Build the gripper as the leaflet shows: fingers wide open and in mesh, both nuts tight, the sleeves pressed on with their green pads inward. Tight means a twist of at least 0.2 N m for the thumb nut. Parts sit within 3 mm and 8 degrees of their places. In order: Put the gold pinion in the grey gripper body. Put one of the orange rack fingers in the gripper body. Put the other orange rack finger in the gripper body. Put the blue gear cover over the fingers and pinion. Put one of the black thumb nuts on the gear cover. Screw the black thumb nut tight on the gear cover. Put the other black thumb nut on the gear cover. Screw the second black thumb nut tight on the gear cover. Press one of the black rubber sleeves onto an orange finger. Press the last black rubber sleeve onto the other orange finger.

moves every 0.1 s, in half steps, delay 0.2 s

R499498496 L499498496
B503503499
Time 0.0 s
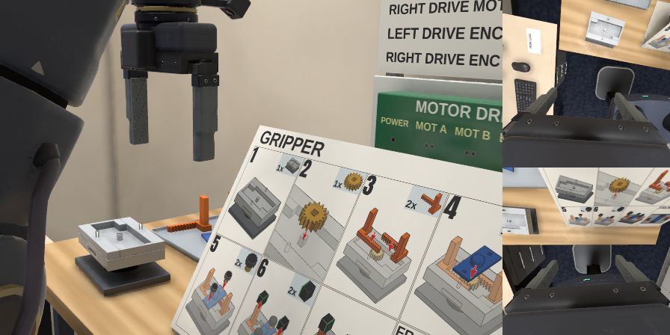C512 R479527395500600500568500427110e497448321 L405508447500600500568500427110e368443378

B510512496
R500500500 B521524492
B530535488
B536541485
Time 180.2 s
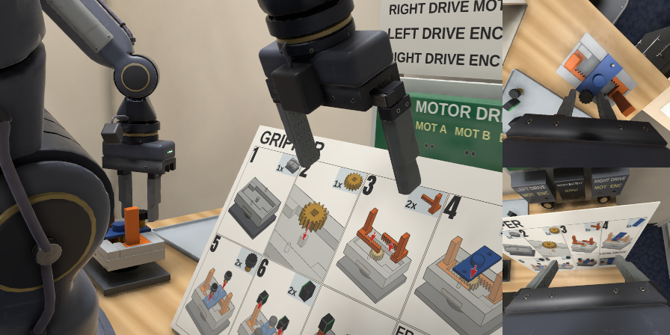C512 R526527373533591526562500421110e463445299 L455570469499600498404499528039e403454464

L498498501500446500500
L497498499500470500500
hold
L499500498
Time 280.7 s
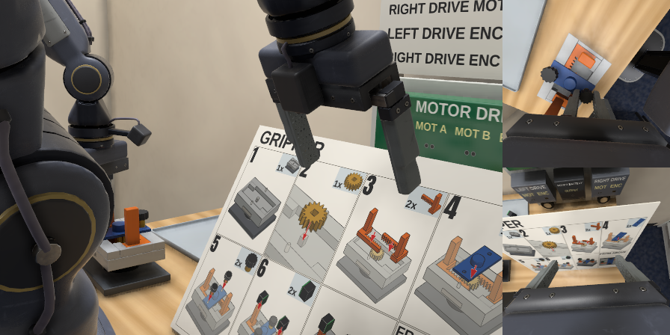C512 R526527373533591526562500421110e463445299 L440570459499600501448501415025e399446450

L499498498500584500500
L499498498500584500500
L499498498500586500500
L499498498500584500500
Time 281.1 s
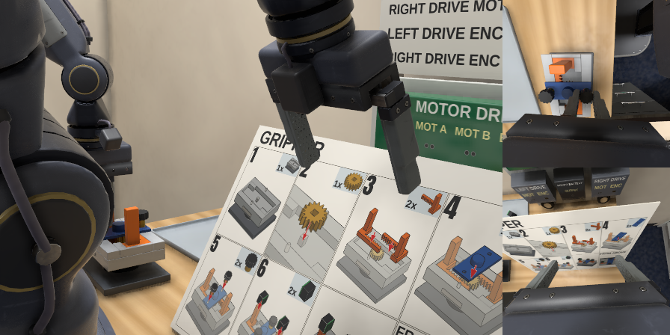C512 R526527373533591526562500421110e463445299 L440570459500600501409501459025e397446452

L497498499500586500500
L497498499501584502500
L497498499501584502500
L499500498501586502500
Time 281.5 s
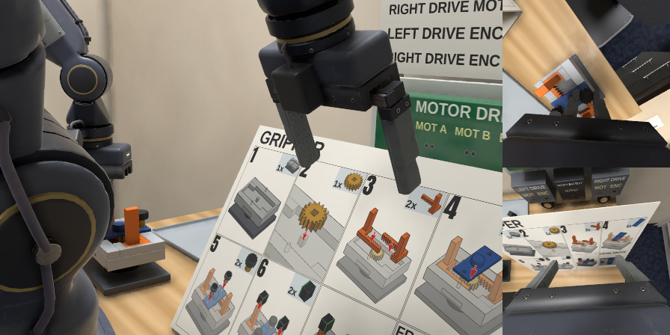C512 R526527373533591526562500421110e463445299 L440570459501600501402501517025e396447453

L499500498500586500500
L497500499500584500500
L497498499500584500500
L497498499500570500500
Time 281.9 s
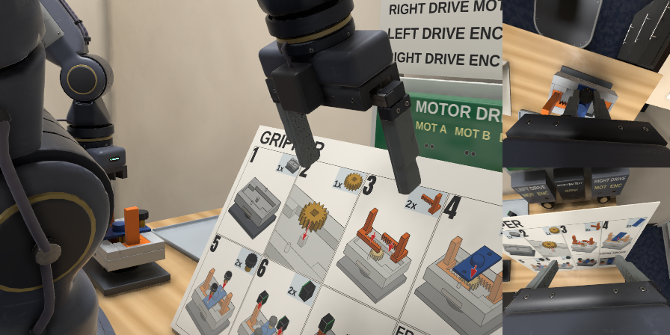C512 R526527373533591526562500421110e463445299 L440570459501600501429500570025e394448455

L497498499500540500500
hold
hold
L497498499500498500515
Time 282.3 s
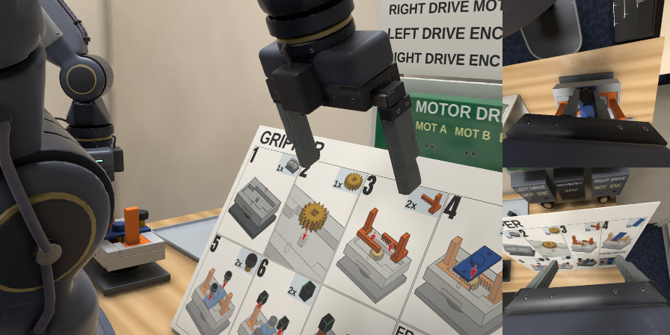C512 R526527373533591526562500421110e463445299 L440570459501600500461500592025e393449456

L497498499500498500514
hold
hold
hold
L500500500
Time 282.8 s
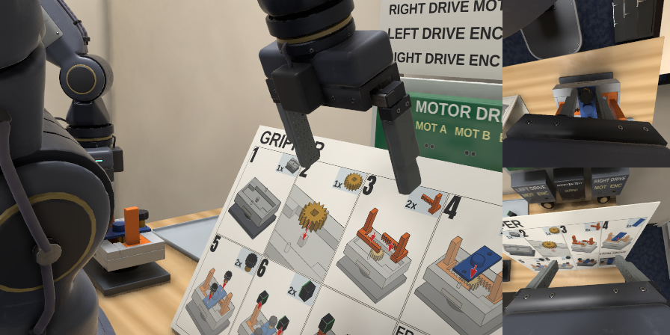C512 R526527373533591526562500421110e463445299 L440570459501600500461500592039e393449456

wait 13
L499498498500500500493
hold
hold
L500500500500500500504
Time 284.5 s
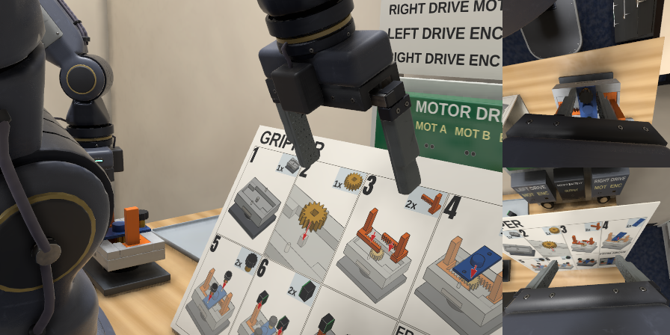C512 R526527373533591526562500421110e463445299 L440570459501600500461500592039e393449456

L500500500500500500493
hold
L497498499
hold
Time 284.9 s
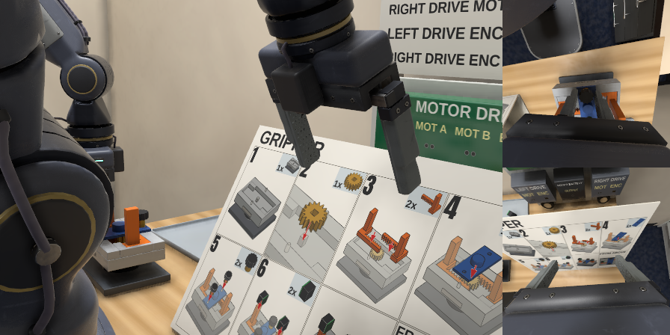C512 R526527373533591526562500421110e463445299 L440570459501600500461500592032e393449456

L497498499500500500493
hold
hold
hold
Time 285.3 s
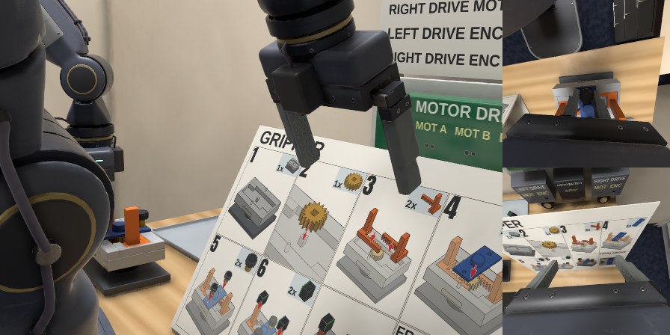C512 R526527373533591526562500421110e463445299 L440570459501600500461500592024e393449456

hold
hold
hold
hold
hold
hold
L499500498
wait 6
L499498498
hold
hold
L499498498500500500514
hold
hold
hold
hold
hold
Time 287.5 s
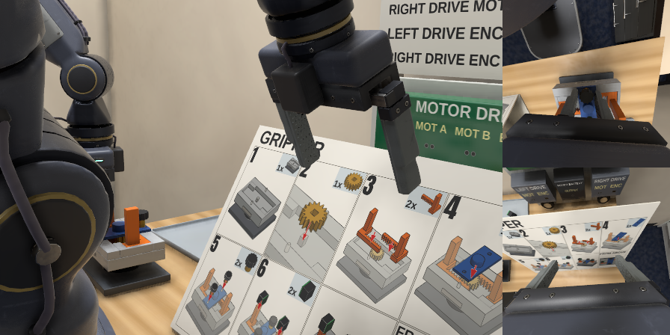C512 R526527373533591526562500421110e463445299 L440570459501600500461500592038e393449456

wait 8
L498500501500490500500
L498500501500466500500
L499500498500446500500
L499498498500436500500
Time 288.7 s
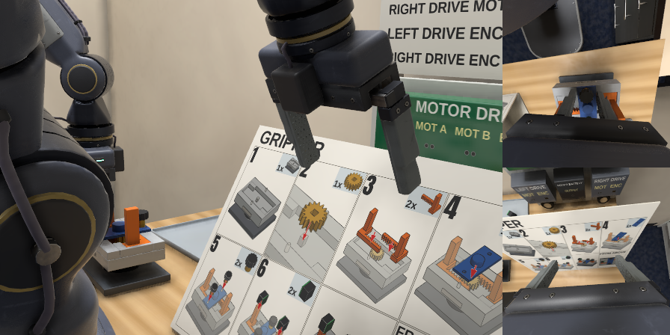C512 R526527373533591526562500421110e463445299 L440570459501600500456500590038e393449456

L499498498500434500500
L498498501500436500500
L498500501500436500500
L500500500499434498500
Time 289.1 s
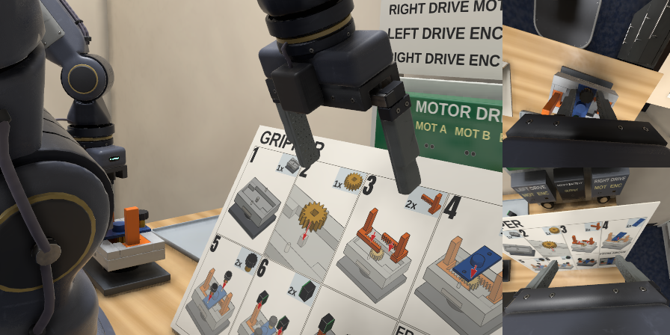C512 R526527373533591526562500421110e463445299 L440570459501600500421500562038e394448455

L499500498499434498500
L499498498500434500500
L499498498500434500500
L499500498500436500500
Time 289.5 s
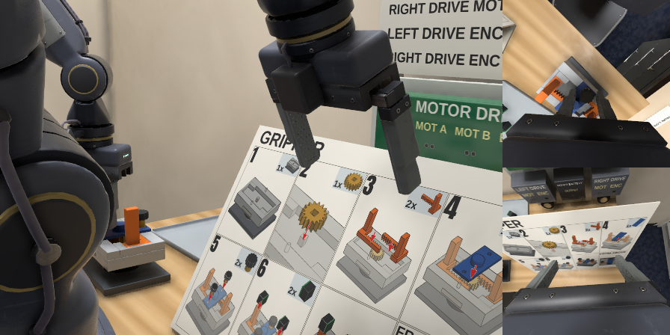C512 R526527373533591526562500421110e463445299 L440570459501600500402501520038e395447454

L499500498500436500500
L497500499498434501500
L498498501500434500500
L500498500500434500500
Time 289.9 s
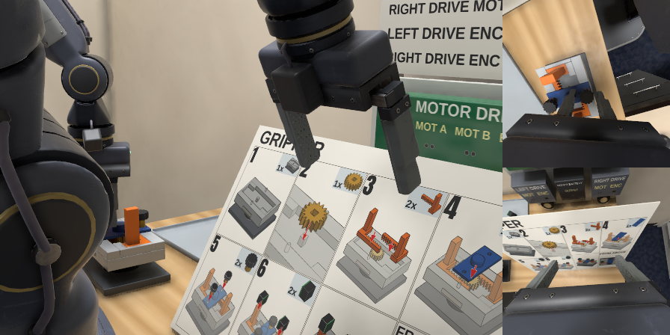C512 R526527373533591526562500421110e463445299 L440570459501600501403501474038e397447453

L499500498500436500500
L499500498500436500500
L497500499500434500500
L497498499500434500500
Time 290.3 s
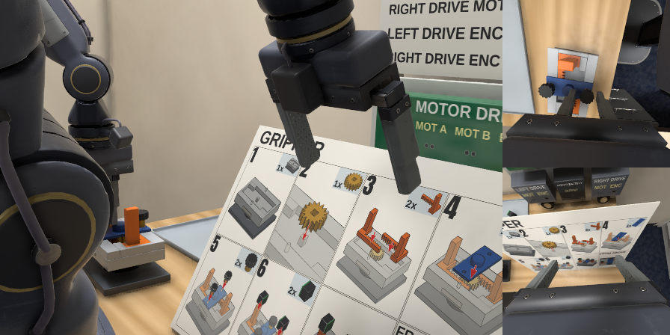C512 R526527373533591526562500421110e463445299 L440571459500600501426501433038e398446452

L497498499499434498500
L499498498499436498500
L499500498498436501500
L499500498498434501500
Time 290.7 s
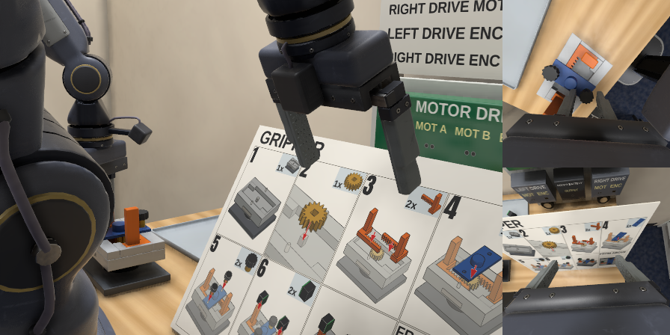C512 R526527373533591526562500421110e463445299 L440570459501600501463501407038e399446450

L500500500500436500500
L500498500500434500500
L500498500500434500500
L497500499500446500500
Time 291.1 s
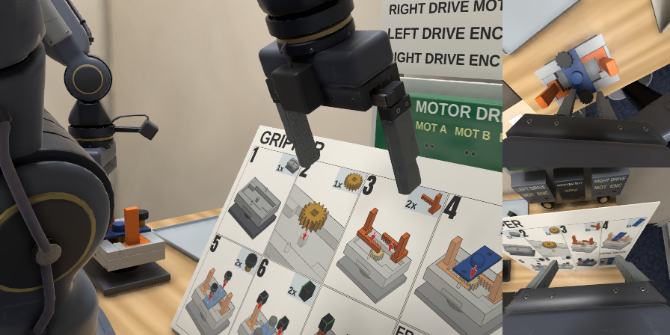C512 R526527373533591526562500421110e463445299 L440570459500600500509500400038e400445449

L497500499500470500500
L497498499500490500500
hold
hold
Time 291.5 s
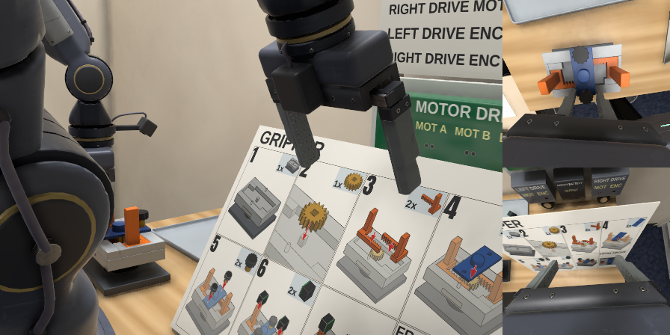C512 R526527373533591526562500421110e463445299 L440570459500600500539500408038e401445448

L499500498
hold
hold
hold
L497500499500500500493
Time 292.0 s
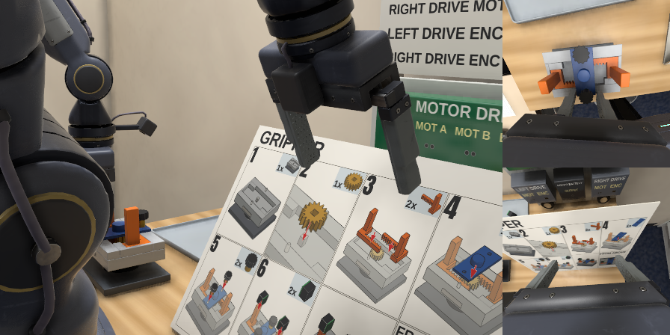C512 R526527373533591526562500421110e463445299 L440570459500600500539500408038e401445448

hold
hold
L500498500500500500504
L500498500500500500504
L500498500500500500504
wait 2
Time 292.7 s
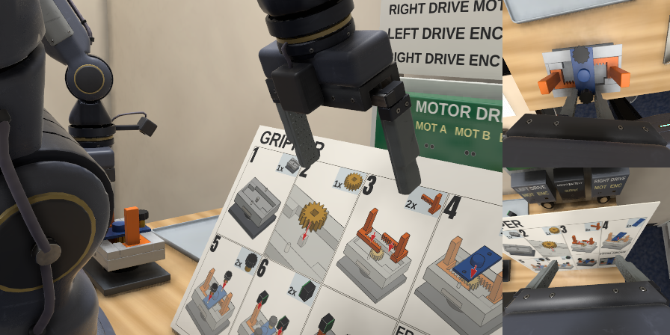C512 R526527373533591526562500421110e463445299 L440570459500600500539500408031e401445448

L497500499499500498493
hold
hold
hold
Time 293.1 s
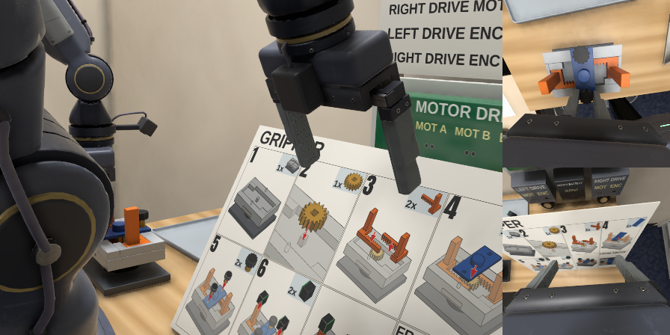C512 R526527373533591526562500421110e463445299 L440570459500600500539500408025e401445448

hold
hold
L499500498
hold
hold
hold
hold
hold
hold
L497498499
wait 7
L499498498500504500500
L499498498500516500500
L499498498500528500500
L499498498500534500500
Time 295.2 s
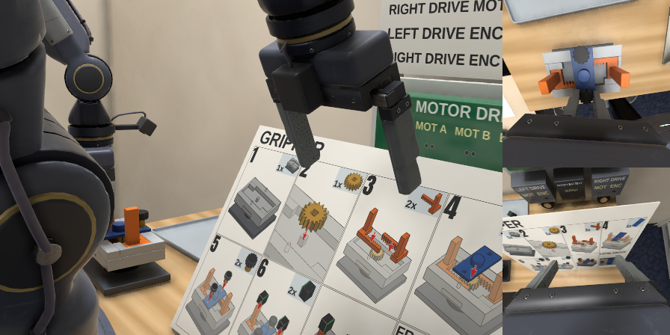C512 R526527373533591526562500421110e463445299 L440570459501600500539500408025e401445448

L499498498502534499500
L498498501502532499500
L498498501500532500500
L498498501501534502500
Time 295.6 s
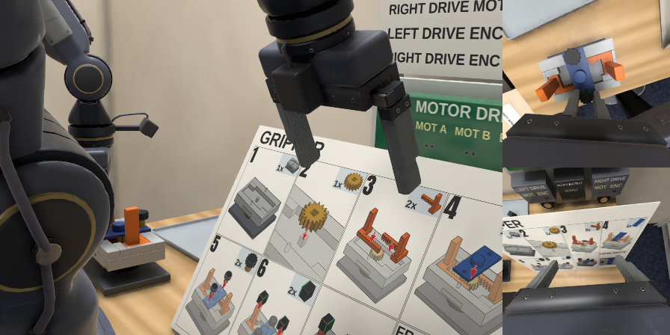C512 R526527373533591526562500421110e463445299 L440570459501600500518500402025e400445449

L498498501501534502500
L500498500502532499500
L500498500502532499500
L500498500502532499500
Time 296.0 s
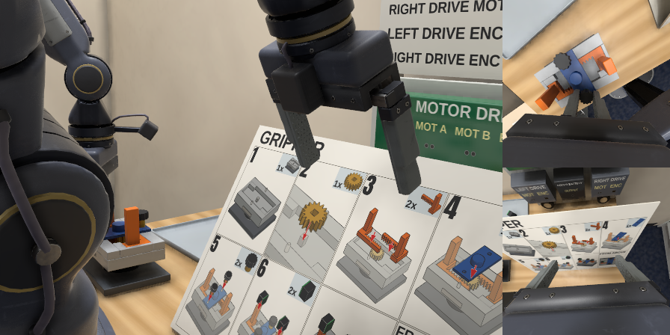C512 R526527373533591526562500421110e463445299 L440570459500600500495500400025e400445449

L500498500500532500500
L498498501500532500500
L498498501502534499500
L498498501502534499500
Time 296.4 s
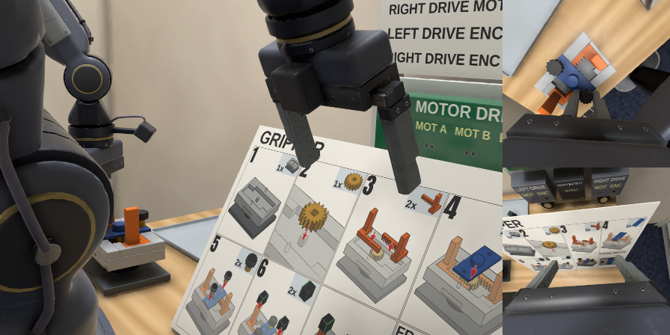C512 R525527373533591526562500421110e463445299 L440570459500600500473500404025e399445450

L499498498500532500500
L499498498500532500500
L499498498500528500500
hold
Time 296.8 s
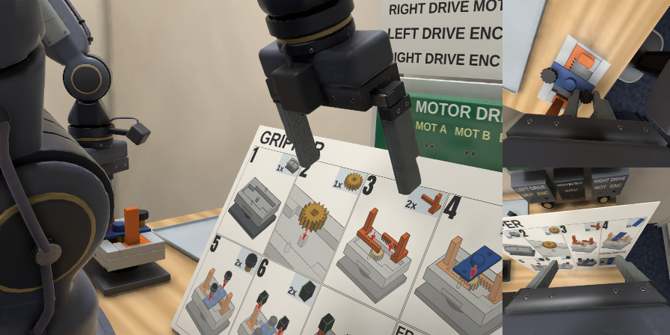C512 R526527373533591526562500421110e463445299 L440570459500600500451500413025e399446451

hold
hold
L499498498502512499500
L499498498502540499500
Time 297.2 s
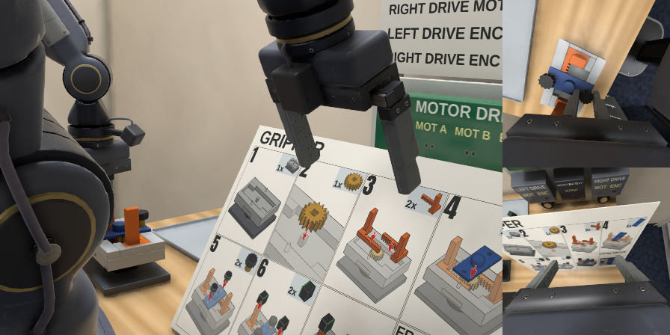C512 R526527373533591526562500421110e463445299 L440570459500600500440500420025e398446451

L499498498500566500500
L499498498500578500500
L497498499500580500500
L497498499502578499500
